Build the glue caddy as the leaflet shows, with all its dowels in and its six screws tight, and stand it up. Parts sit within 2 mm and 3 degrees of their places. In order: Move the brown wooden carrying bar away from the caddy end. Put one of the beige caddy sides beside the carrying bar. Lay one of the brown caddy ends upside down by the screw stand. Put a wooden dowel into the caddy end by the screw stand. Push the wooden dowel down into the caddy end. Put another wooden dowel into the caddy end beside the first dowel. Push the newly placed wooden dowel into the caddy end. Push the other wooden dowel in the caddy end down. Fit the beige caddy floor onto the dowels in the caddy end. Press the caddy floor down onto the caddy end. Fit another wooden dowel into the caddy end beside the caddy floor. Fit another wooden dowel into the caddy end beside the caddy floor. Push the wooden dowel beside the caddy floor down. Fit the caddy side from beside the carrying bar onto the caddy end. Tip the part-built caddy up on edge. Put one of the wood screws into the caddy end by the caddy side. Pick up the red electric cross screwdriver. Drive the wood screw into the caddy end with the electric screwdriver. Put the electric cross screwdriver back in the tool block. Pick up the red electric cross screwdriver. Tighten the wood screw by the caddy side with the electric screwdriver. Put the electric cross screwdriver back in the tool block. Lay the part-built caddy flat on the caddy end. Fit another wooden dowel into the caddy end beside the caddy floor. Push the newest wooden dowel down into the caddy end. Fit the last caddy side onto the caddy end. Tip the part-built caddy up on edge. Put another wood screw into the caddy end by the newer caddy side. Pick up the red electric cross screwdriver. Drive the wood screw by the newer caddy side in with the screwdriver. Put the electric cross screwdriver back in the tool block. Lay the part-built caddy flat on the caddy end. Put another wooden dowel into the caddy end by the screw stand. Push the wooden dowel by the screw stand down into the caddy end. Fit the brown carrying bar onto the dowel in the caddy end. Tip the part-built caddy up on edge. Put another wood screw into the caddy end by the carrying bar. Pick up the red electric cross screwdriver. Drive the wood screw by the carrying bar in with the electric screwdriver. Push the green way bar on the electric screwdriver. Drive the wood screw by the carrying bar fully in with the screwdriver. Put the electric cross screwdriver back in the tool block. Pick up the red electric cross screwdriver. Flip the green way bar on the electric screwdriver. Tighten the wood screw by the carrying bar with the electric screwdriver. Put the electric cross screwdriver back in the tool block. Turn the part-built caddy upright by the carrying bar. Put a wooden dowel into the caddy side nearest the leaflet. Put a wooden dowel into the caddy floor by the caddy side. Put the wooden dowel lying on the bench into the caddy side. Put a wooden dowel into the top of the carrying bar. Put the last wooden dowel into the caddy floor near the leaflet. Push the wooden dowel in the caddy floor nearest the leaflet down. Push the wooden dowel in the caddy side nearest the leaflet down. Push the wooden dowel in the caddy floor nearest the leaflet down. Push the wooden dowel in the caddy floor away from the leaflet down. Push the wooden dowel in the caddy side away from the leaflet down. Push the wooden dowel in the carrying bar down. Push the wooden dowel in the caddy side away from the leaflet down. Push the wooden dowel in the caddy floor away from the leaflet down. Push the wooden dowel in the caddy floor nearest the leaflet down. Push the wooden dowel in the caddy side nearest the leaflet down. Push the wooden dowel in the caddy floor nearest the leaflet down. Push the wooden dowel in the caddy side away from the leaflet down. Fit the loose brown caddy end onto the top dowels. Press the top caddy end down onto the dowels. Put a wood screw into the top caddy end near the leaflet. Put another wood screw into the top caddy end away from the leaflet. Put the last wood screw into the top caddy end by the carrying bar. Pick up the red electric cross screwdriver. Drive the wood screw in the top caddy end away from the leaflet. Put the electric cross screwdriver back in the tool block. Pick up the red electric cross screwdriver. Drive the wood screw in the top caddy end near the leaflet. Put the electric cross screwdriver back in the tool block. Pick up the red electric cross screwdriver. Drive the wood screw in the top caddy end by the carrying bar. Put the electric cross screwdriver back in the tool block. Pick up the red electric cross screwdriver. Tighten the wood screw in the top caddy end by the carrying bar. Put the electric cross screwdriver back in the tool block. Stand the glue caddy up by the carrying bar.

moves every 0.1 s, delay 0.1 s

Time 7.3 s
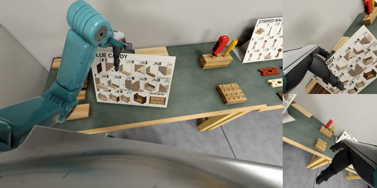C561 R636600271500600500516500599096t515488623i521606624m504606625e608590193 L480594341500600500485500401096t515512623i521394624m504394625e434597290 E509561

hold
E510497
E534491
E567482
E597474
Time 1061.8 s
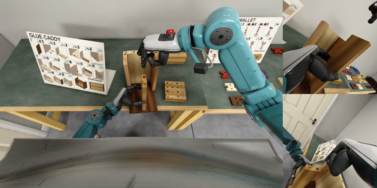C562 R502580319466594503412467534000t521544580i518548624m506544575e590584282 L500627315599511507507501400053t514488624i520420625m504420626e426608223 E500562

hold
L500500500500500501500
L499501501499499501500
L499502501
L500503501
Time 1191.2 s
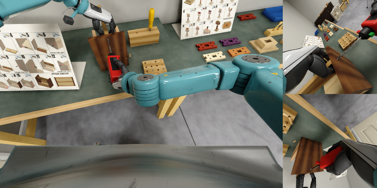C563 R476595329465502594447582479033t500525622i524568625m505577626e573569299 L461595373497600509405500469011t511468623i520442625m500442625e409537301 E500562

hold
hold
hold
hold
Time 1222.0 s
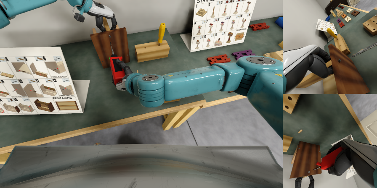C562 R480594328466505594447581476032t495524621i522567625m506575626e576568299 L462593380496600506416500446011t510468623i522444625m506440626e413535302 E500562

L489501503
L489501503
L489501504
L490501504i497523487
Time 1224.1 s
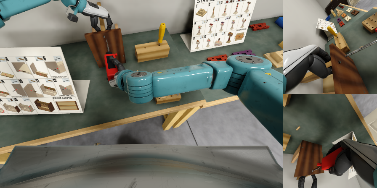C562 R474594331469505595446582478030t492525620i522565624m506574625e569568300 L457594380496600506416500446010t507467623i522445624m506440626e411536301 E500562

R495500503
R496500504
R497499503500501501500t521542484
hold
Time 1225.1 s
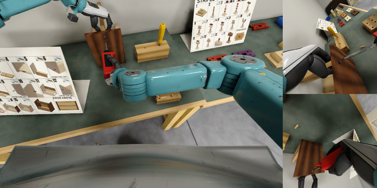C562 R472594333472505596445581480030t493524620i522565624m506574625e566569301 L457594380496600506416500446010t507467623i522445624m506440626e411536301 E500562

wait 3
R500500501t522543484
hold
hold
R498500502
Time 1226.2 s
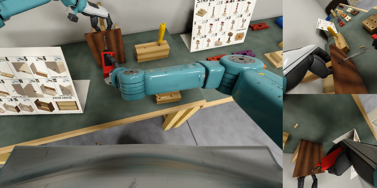C562 R471594334472505596445581480031t494524620i522566625m506574625e565569301 L457594380496600506416500446010t507467623i522445624m506440626e411536301 E500562

R499500503
hold
hold
hold
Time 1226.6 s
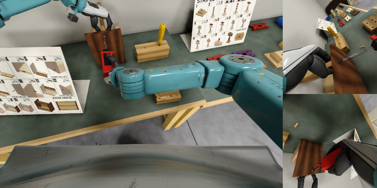C562 R470594335472505596445581480031t494524620i522566624m506574625e565569301 L457594380496600506416500446010t507467623i522445624m506440626e411536301 E500562

R500500501t522544483
hold
R500499503
R500499504 Lt507457477i497520490
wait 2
R500499505
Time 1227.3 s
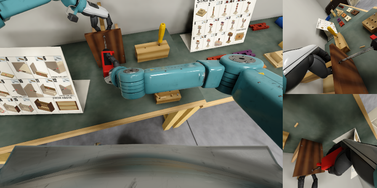C562 R470594335471505596445581480031t494524620i522566624m506574625e565568301 L457594380496600506416500446010t507467623i522445624m506440626e411536301 E500562

R500499507
R500499508 L499500502
R499500509
R499500511
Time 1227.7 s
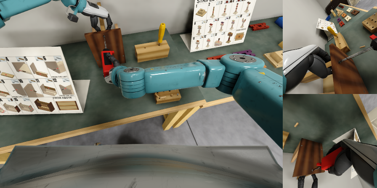C562 R470594336471505596445581479031t494524620i522566625m506574625e565568301 L457593380496600506416500446010t506467623i522445624m506439626e410536301 E500562

R499500511
hold
Rt526544483i498475489m498482494
R500499510499501500500
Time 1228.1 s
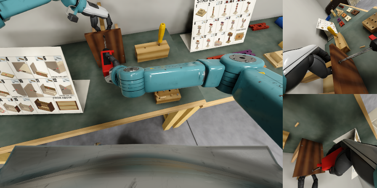C562 R470594336471505596446582479029t491524619i520565624m507573625e565568301 L457593380496600506416500445010t506467623i522445624m506440626e410536301 E500562

hold
hold
hold
R498497511
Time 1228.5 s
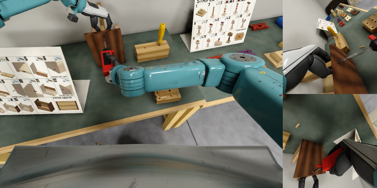C562 R471595336471506596447582479029t489524619i517565624m505573625e565568302 L457593380496600506416500445010t506467623i522445624m506440626e410536301 E500562

R498496512
R497496513
R497497515
R498496516
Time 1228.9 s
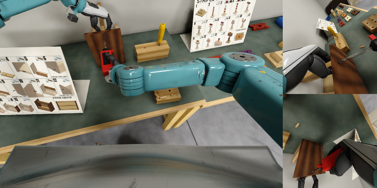C562 R470594337471507595447582478029t488524619i518564624m506573625e565567302 L457593380496600506416500445010t506467623i522445624m506440626e410536301 E500562

R498496518
R498496519
R499496520
R499495520
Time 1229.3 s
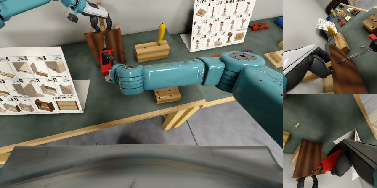C562 R470594337470507595448582478027t486525618i518562623m506572625e564567302 L457593380496600507416500445010t506467623i522445624m506440626e410536301 E500562

hold
hold
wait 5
Lt509457477m499522488
hold
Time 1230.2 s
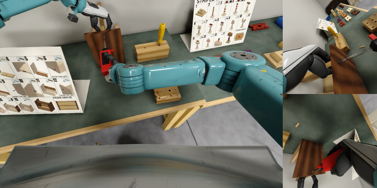C562 R470594337470507595448582477027t486525618i518562623m506572625e565567302 L457593380496600507416500445010t505467623i522445624m505440626e410536302 E500562

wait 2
R498496521 Lt511457477m502521489
R498495522
R499495523
hold
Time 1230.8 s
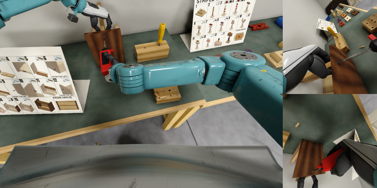C562 R470594337470508595448582477027t486525618i518562623m506572625e565566303 L457593380496600507416500446010t504468622i522446624m503439626e410536302 E500562

R498495524
R498495525
hold
R498495526
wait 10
R499495524503502499500
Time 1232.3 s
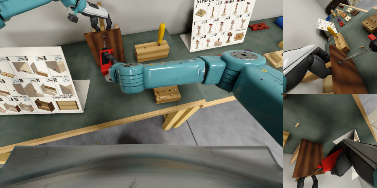C561 R470594337470508595448582477027t486525618i518562623m506572625e564566303 L457593380496600507416500446010t504467622i522446624m503439626e410536302 E500562

R499495523504502495500
R498495521504502492500
R498494520505502489500
R499495519505502487500
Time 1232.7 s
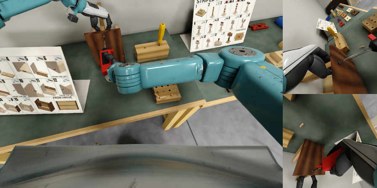C562 R470594337470508595457588480029t489524619i518564623m506573625e562564304 L457593380496600507416500446010t504468622i522446624m503440626e410536302 E500562

R499496518505502487500
R498496518505502487500
R498495518505502487500
R498496518504502489500
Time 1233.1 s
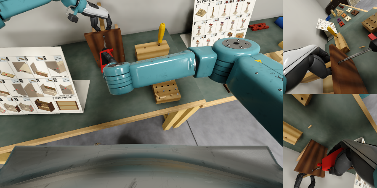C562 R470593337472507596477596486031t493523620i518566624m505573625e555558305 L457593380496600506416500446010t504467622i522446624m503440626e410536302 E500562

R499497519503502492500
R499498519502502495500
hold
hold
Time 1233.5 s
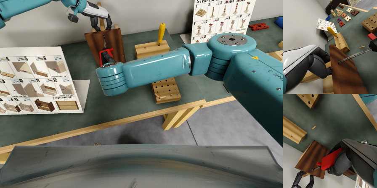C562 R470592337473507596484598488032t495522621i517567624m505573625e552557306 L457593380496600507416501446010t504467622i522446624m503439626e410536302 E500562

R500499519
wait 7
R499499518
R499499517
R499499516
R499499515
R499499514
R500499513
R500499512 Lt512457477m502522488
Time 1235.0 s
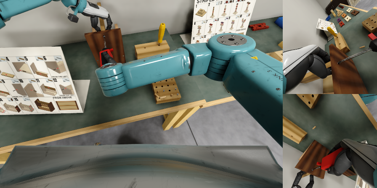C562 R470592337473507596484598489032t495522621i517567624m505573625e552557306 L457593380496600506416501446010t504467622i522446624m503440626e410536301 E500562

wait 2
R499500510
R499500508e499505498
R499500508e500509497
R500500507e500508497
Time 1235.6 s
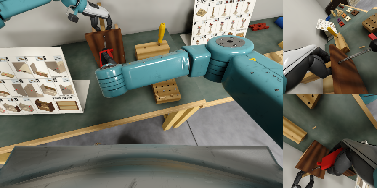C562 R470592336473507596484598489032t496522621i517567624m505573625e552559304 L457594380497600506416500446010t505468623i522446624m503440626e411536301 E500562

R500500505
R500501504
R500501503
R500501502
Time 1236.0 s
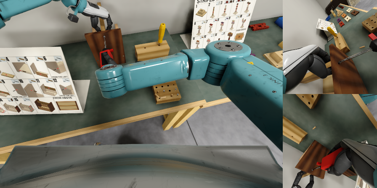C563 R475593335475506597484598490033t496522621i517567624m505573625e556561302 L463594379497600506415500447010t505468623i522446624m503440626e415536301 E500562

hold
R500500502
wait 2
R500500503
R500500504
R500500505
R500499506
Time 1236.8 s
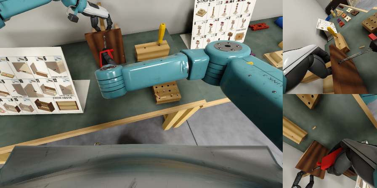C563 R475593335475506597484598490033t496522621i517568624m505573625e556561302 L463594379497600506415500447010t505468623i522446624m503440626e415536301 E500562

R500499507
R500499508
R500498509
R500498510
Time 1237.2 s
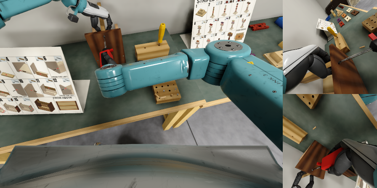C563 R475593335475507597485598489032t495523621i517567624m505573625e556560302 L463594379497600506415500447010t505468623i522446624m503440626e415536301 E500562

hold
hold
hold
R499498510
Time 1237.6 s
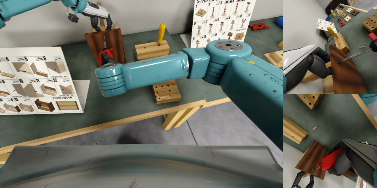C563 R475592335475507597485598489031t493523620i517566624m505573625e556560302 L463594379497600506415500447010t505468623i522446624m503440626e415536301 E500562

hold
hold
R499499511
hold
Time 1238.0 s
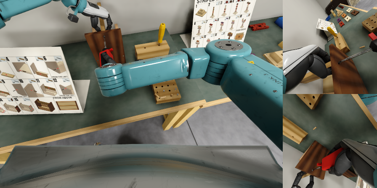C563 R475593336475507596486598489031t492524620i517566624m505573625e556560302 L463594379497600506415500447010t505468623i522446624m503440626e415536301 E500562

R499498512
R499498513
hold
R499498514
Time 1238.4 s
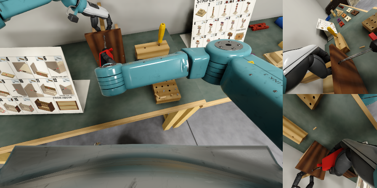C563 R475593336475508596486598488030t490524619i517565624m506573625e556560302 L463594379496600506415500447010t505468623i522446624m503440626e415536301 E500562

hold
R499498515
hold
hold
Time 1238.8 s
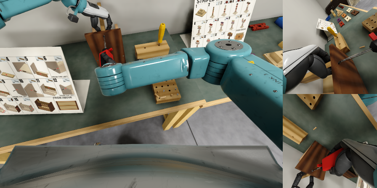C563 R475593336475508596486598488029t488524619i517564624m506573625e556560302 L463594379496600506415500447010t505468623i522446624m503440626e415536301 E500562

R499498516500501507500
R499498517499501512500
R499498517498501515500
R498498518497502516500
